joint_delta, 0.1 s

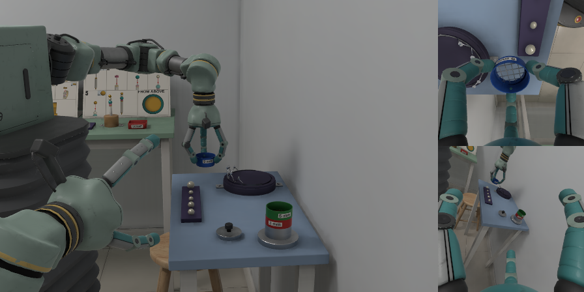R joints 48 63 -53 97 -43 74 162, 450 -192 1042, -1 100 -7, 100 1 -1, 142, tips 0 -82 147, 71 41 147, -71 41 147. L joints 62 83 -68 119 -129 105 -125, 357 437 898, 0 0 -100, -62 -79 0, 53, tips 0 33 146, 31 -18 146, -30 -17 146. Torso joints 355. Base. Camera 757 -748 1279, -28 92 -27, 96 29 0

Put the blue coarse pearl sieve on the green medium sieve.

R499501500501501500499500 L582381482462452606519486t500492498i489506497m511506497 T501 B500500500
